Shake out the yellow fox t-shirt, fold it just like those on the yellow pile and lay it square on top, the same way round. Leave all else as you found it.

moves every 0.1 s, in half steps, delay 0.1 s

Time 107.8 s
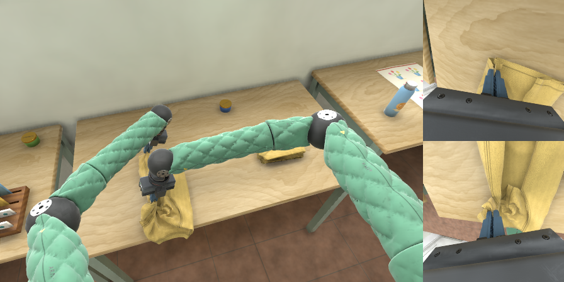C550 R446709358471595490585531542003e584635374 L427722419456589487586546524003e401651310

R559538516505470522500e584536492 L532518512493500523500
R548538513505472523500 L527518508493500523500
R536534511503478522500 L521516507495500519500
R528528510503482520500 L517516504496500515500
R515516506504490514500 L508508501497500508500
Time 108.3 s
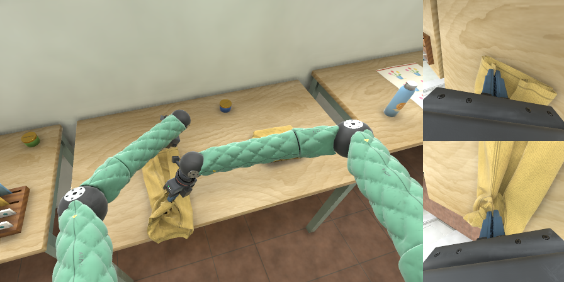C550 R458718362456588485566543562003e606643372 L434728422440578482575563521003e415653319

hold
hold
hold
hold
hold
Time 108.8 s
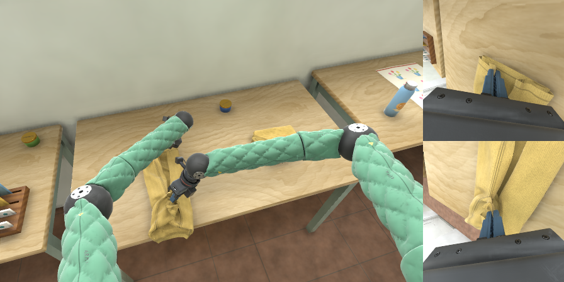C550 R460720363453587485562545564003e610646371 L435729422438576482574565520003e418653321

R500498498 L502498498
R497498496
L499498496
hold
hold
hold
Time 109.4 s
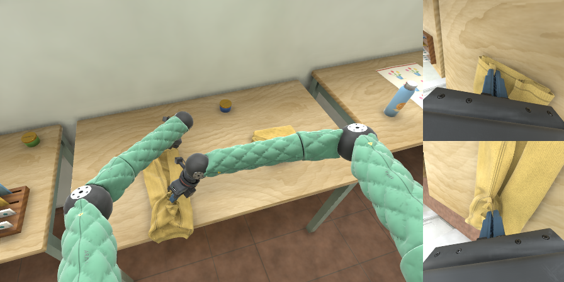C550 R459720363453587485562545564003e610646371 L435729422438576482574565520003e418654321

R504500501497498506500 L502496500501500504500
R509504507495500511500 L504498501499500504500
R512508511494502515500 L508498503499500504500
R509506509494502517500 L508498503499500504500
R509506507492504517500 L506498501499500506500
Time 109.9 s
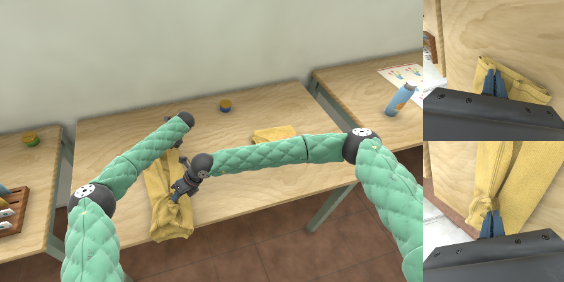C550 R461721365446582482558552563003e614649369 L436729423436575481572567520003e420654322

R509506505492504515500 L502500498
R505502503 L502498498
L499498496500500502500
L500496498
hold
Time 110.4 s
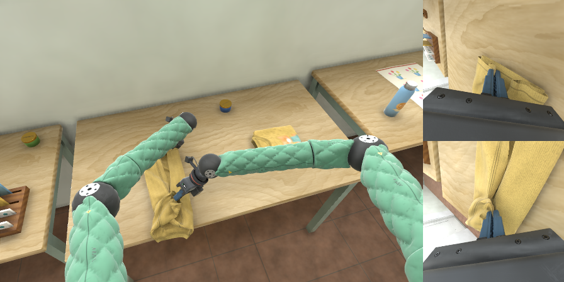C550 R463723366439577480555559559003e620655366 L436730423434572481570569519003e422654323

hold
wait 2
R493498493 L499496496
R488500489500500500514 L499494496500500500514
R489498491500500500511 L499492496500500500511
R495494495500500500523 L500488498500500500523
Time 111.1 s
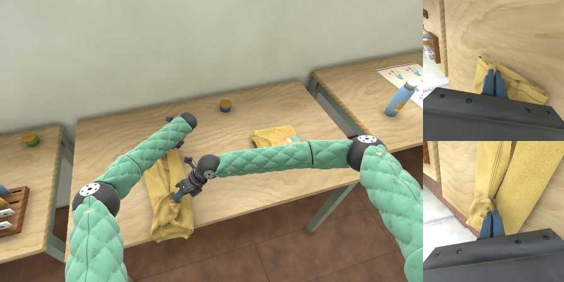C550 R461723365439577480555559559003e619655367 L436730423434572481570569519003e422654323

R499488496 L502486498
R504486497500500500519 L506484497500500500518
R511486505 L512486500
R519486509502500498500 L521486503502500498500
R528482514505498491500e505476507 L531480508504500487500
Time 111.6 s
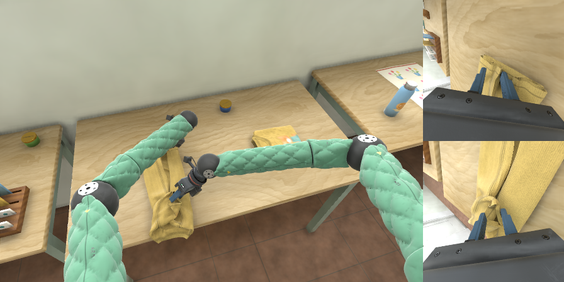C550 R461721365439577480555559559033e620654367 L437727423434572481570569519032e422653323

R535474517510494484508e498458514 L538472509507500477508
R542462522515490476500e493440521 L533458507506504469500
R544452526518488471500 L525450503503510463500e479486495
R543444530518486469500 L506438499503514461500e462480487
R538444529518484469500 L489434493503516463500
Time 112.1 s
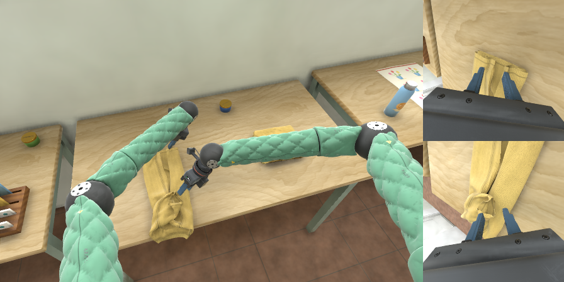C550 R471714371453587484559545567041e622641371 L446719425450585485583553519040e418650322

R533446532516482470500 L472434488503518465500
R525450533514482472500 L462436487503518465500
R513468520510488482500 L470458490503510477500
R505484507
hold
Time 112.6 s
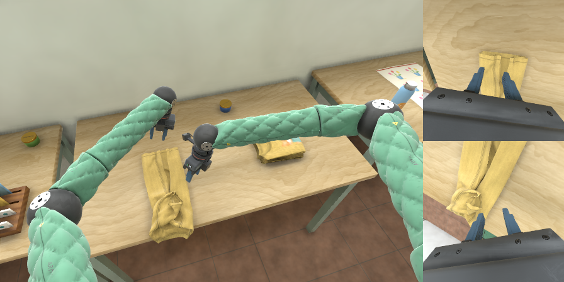C550 R478702378475596491557522579041e618625374 L440704424474596493596526507040e402646313

hold
R502498498500500498500
hold
R495498493 L497498496500506498500
R488500488500502498500 L494502497499514496500
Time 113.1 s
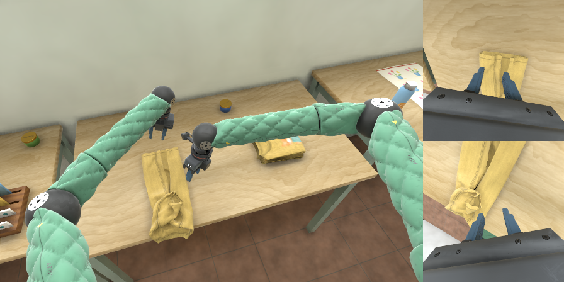C550 R478702379476597491556521580041e617624375 L440704424474596493596526508040e401646313

R479502479501502496500 L490506497499522494500
R470502472503502494500 L488510498499530490500
R465504467503502494495 L483512496498536488500
R467508466501502492500 L481514497500538488500e491502491
R469510468501502492500 L481512497501538490500
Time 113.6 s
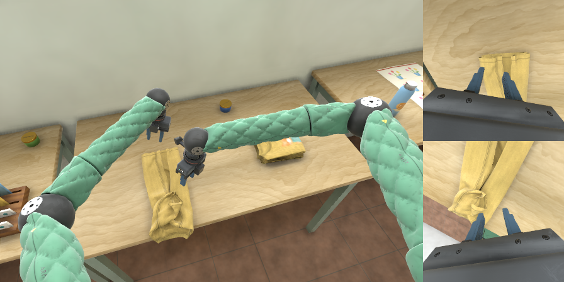C550 R472703374480598493559518579036e609624376 L437706423480598496597520486040e398647310

R472512472503504492500 L485510496500540488500
R476514475503504494500 L485510496500538488500
R476514475503502494500 L485510496500538488500
R479516477501502492493e449506499 L488510498501538490500
R481516478501502492500 L485510496501538490500
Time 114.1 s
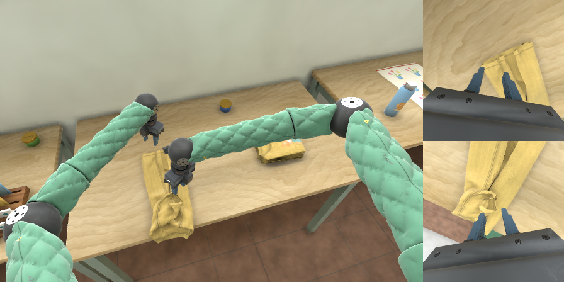C550 R465708367487599495562512578036e597625376 L431710423490599502588510454040e392648305

R483516482503504492500 L485508496500538488500
R485518482503504494500 L487510494498538488500
R486520484501502494500 L487510494499538490500
R488522489 L487512494501538490500
R489524491 L485510494500538488500
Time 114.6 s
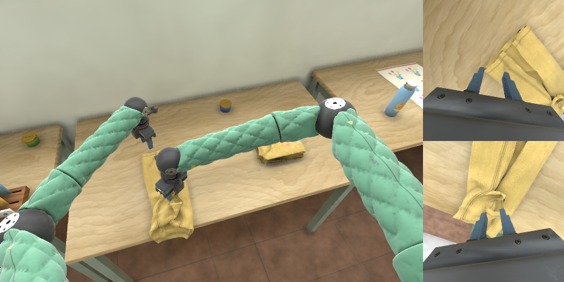C550 R459713362494600496564507576029e587626376 L426714422501600502568501426040e389649301

R488528489 L485512494498538488500
R490532489 L485510494501536490500
R493536491 L487510496501538490500e514504512
R495536493 L487506496501534490500
R497528494 L492504497499526492500
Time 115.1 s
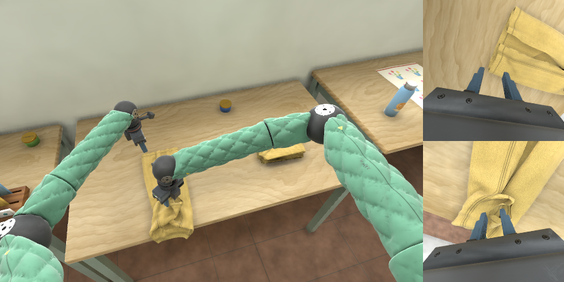C550 R456721361494600496564507576029e582631375 L421718421511599500539496408040e387651299

R499514496 L497502494499516496500
L502498498
hold
hold
hold
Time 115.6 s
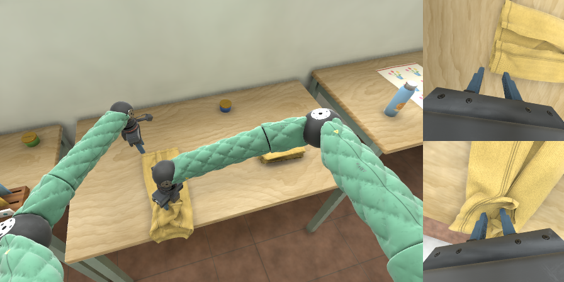C550 R455726360494600496564507576029e581634374 L419719421515599498527494404040e387651299

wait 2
R504498499 L504496497
hold
L504494499
R504496497
hold
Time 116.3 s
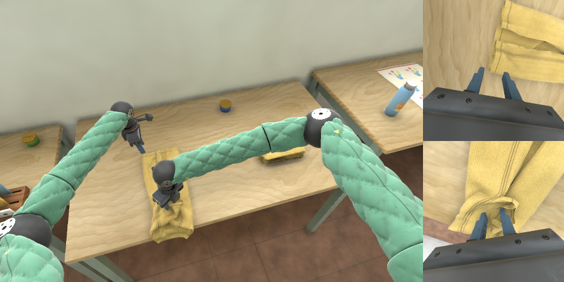C550 R456726360494600496564507576029e581634374 L419719421515599498527494404040e387651299

R502496498502500500493
R502498500
R504498499500500500490
R506500501500500500490
R504500501500500500491
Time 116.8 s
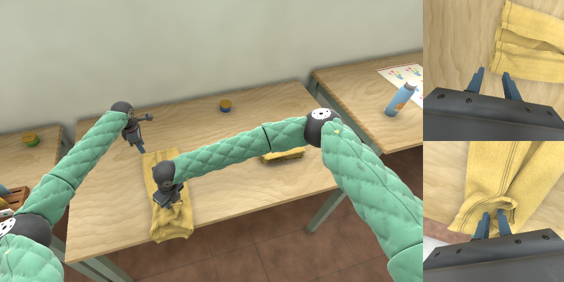C550 R456726360494600496564506576018e581634374 L419719421515599498527494404040e387651299

hold
R504498499500500500495
R504500499
R504500501
hold
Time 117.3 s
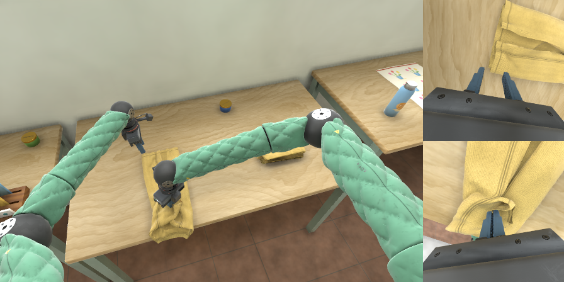C550 R456727361495600496564506576003e582634374 L419719421515599498527494404040e387651299

hold
hold
R504490499499504506500
R508480501496508513500
R517476506493512519500
R523478509489514526500 L504496497
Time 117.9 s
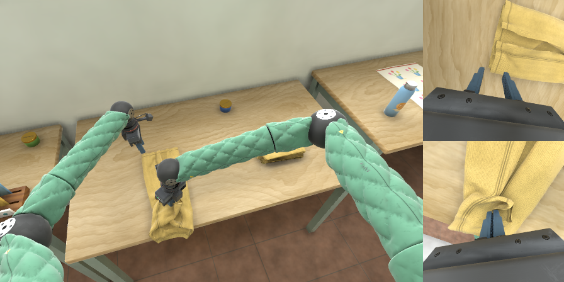C550 R457725361489599495567511574003e585634375 L419719421515599498527494404040e387651299

R526484511488514528500
R528490510488514528500e576532491
R526500511487514526500
R524504511487514526500
R519508507487512524500
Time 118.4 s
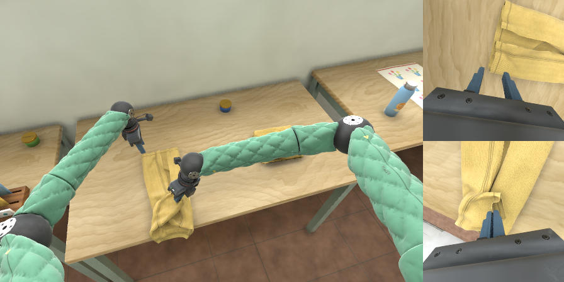C550 R464722365465593488570534563003e605640373 L419719421515599498527494404040e387651299

R515506506489508520500
R508504503493506511500
R504498499
hold
hold
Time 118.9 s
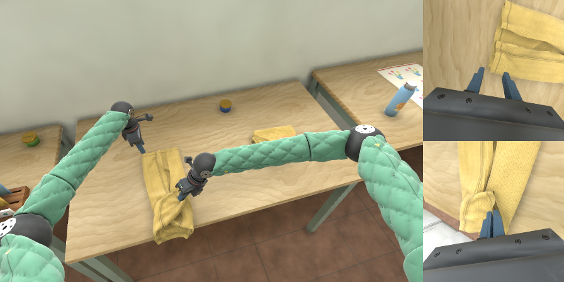C550 R466724366454588485569546556003e616647370 L419719421515599498527494404040e387651299

R502498498
R502498498500500502510
R502496500
R504492499500500500514
R506490501
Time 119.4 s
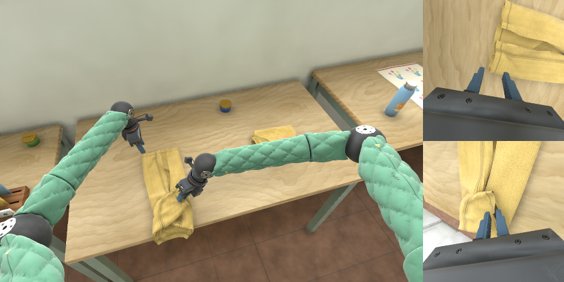C550 R467724366454587485569546556021e616647370 L419719421515599498527494404040e387651299

R510488503500500500507
R517484508
R523476517502496500500
R524470525506490497500
R521464535509482495506
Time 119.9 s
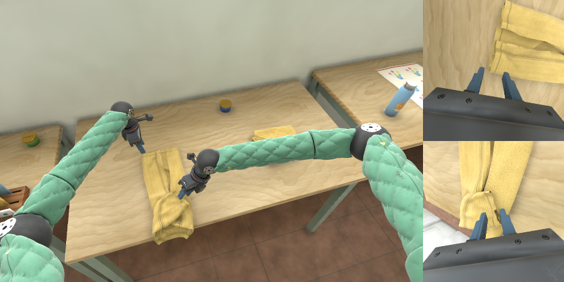C550 R470720369455588485568545558029e619645370 L419719421515599498527494404040e387651299

R521458548515474494500
R518462558517470494500
R511474563518468496500
R503488562514466496500e469486508
R499496563512464498500e465494507
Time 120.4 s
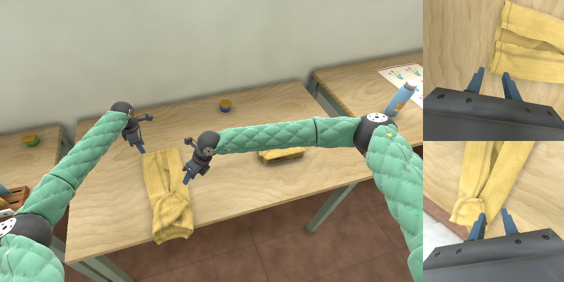C550 R474713382462592486553533578035e619636372 L419719421515599498527494404040e387651299

R495496563512466498505
R493500566512466498500
R485498567512466498500
R481500567512464498500
R475500570514464498500
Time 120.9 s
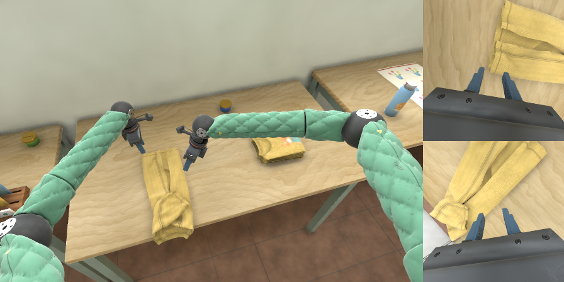C550 R471713399469594484527524593040e611634374 L419719421515599498527494404040e387651299

R472504573514464500500
R468504573512466500500
R462502576512466498500
R454502577514466498504
R446504578514466500500
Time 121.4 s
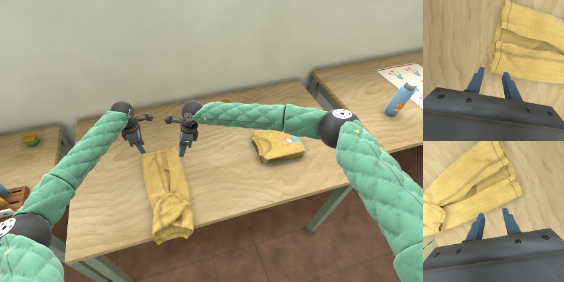C550 R463714418475596485496514599040e594635375 L419719421515599498527494404040e387651299

R447506570512468500500
R459504550510476499500
R474502530508486499500
R492498513504494499500
L504494497500500500500
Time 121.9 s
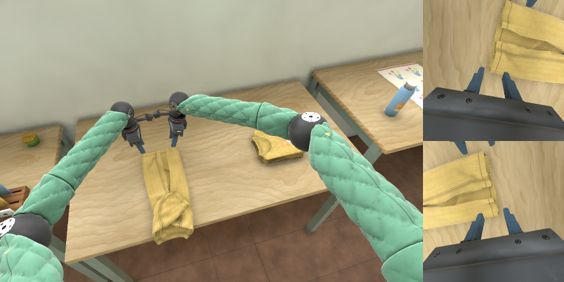C550 R452717432478597487475507597044e572636373 L419719421515599498527494404040e387651299

hold
hold
R501520496498500498504 L504518499496500499505
R501540496495500495500 L506540501494500497500
R501552496 L506552499
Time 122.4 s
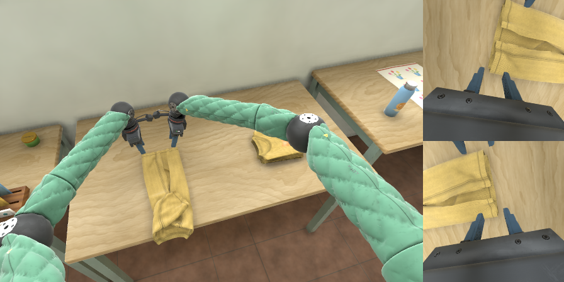C550 R452719431479597486474508596045e570637372 L420721421516599496527492404040e388651299

R500546498 L502550498498500500500
R504534497 L502536498
R503522495 L504522497
R503512495 L502512498
R501508496 L502510498
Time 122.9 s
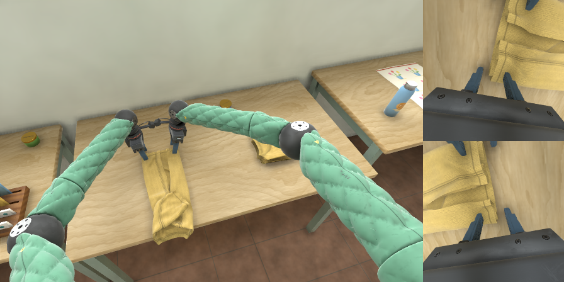C550 R452729431481597485475510596048e566643370 L420732421516599495527490404045e392656301

hold
hold
hold
R503496495500500500493 L503498495500500500493
R505496493500500500485 L503498492500500500485
R505498491 L505498489
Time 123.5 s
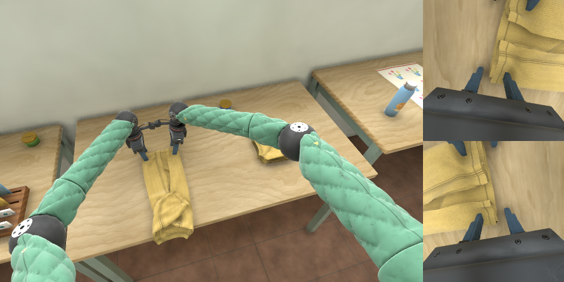C550 R452730431481597485475510596048e565644369 L420733421516599495527491404046e392657301

R505498491500500500491 L505498489500500500477
R505498491 L505496491
R505498491500500500492 L505498493500500500492
R505498491 L505498493
R507498491500500500493 L505498493500500500494
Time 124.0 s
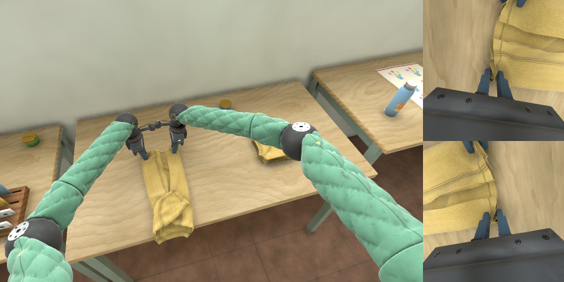C550 R452730429481597485474510596017e567644370 L420733419516599495526491404015e391657299

R507500491 L505498491
R507500491500500500495 L505498491500500500495
R505500489500500500495 L505498489
R505500491 L503500492e514500514
R505500493 L503500494
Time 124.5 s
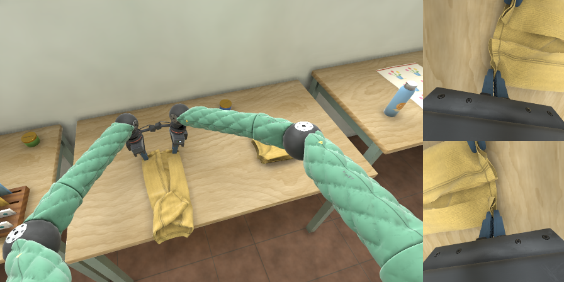C550 R453730427481597485474510596004e569643370 L421733418516599495526491404004e390658298

R503500495
R501500496500500500490
hold
hold
R503488495502500502500 L499486496
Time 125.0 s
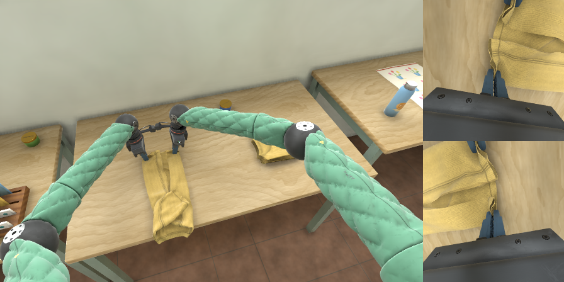C550 R453730427481597485474510596004e570643370 L421733417516599495526491404004e389657298

R503474494 L501472494502500502500
R503458494504500501500 L501456492505500503500
R505446491506500503500 L504448487506500503500
R508442485508500503500e513472508 L505442481510500503500
R511444478511500505500 L509444477510500503500
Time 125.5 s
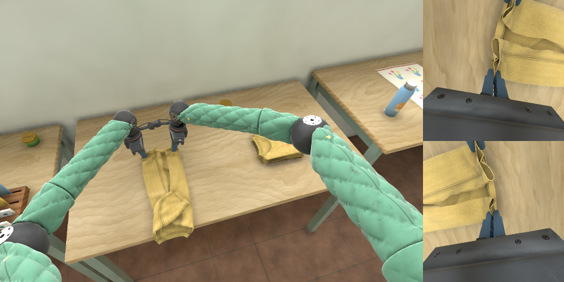C550 R454722425480597489474506596004e574639372 L421725416515599499527495404004e385655295

R510448472511500505500 L511448474510500503500
R512452468511500505500 L514450472510500503500
R511454466510500503500 L514456468510500503500
R511456466510500503500 L513460466510500503500e479488479
R513454464510500503500 L513460462511500505500e479488477
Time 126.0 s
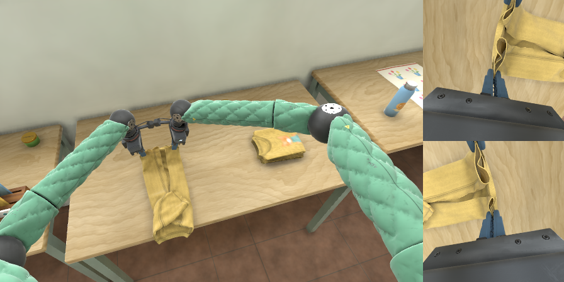C550 R456711418477597499475495597004e586630375 L424713409512599509527505404004e376652286

R515460464510500503500 L515458462510500503500
R512468470508500503500 L514466470508500503500
R509478477506500503500 L509478477506500501500
R506488487 L508490487
hold
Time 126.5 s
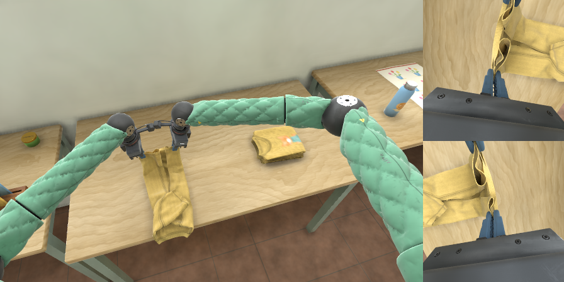C550 R458703411475597506475487596004e594624377 L426706401510598516527513404004e369648278

hold
R502498498
hold
hold
R505490489502500500500 L505488489502500502500
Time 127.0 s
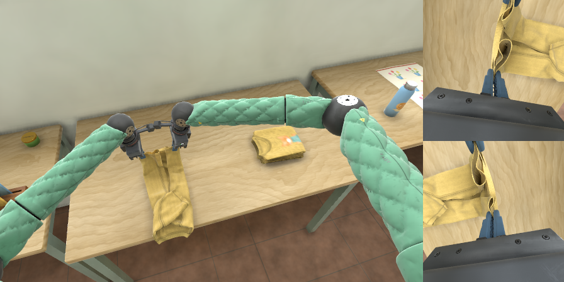C550 R458703410475597506475487596004e594623377 L426706401510598516527513404004e369648278

R505482479504500501500 L507482479506500503500
R509472466508500503500 L511472464508500503500
R514466454513500504500 L514468454511500505500
R519468447515500504500 L517468447513500504500
R518476443513500504500 L519472447515500504500
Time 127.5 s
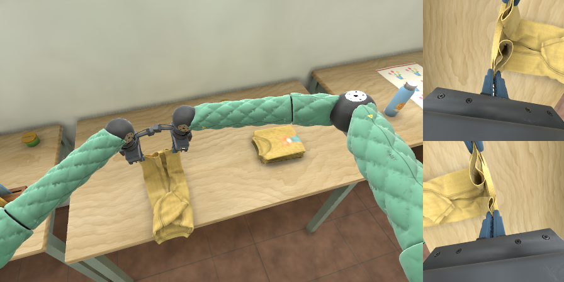C550 R460698403473595513475480595004e599620377 L428701393507597523526520406004e365647272

R521480445513500504500 L519478445515500504500
R520482443515500504500 L520482443515500504500
R522486438515500504500 L522488440515500504500e482498460
R524490438515500504500 L520488439515500504500
R524492438515500504500 L521490436515500504500
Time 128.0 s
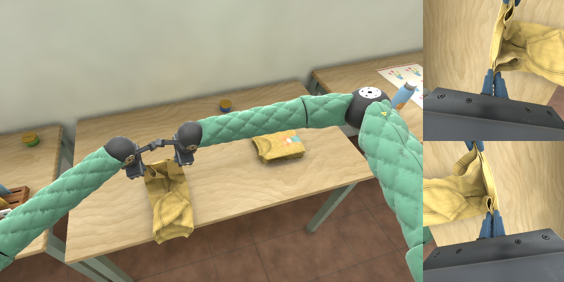C550 R465694388469592525476467591004e606617377 L432697379504593536525534409004e359646259

R520494439515500506500e508506499 L523494436515500504500
R520500441515500506500e508510499 L524500438515500506500
R520508443515500504500e500518498 L520506443515500506500
R520516441515500504500e500526498 L521514445513500504500
R518518441515500504500e500532498 L521518445513500504500
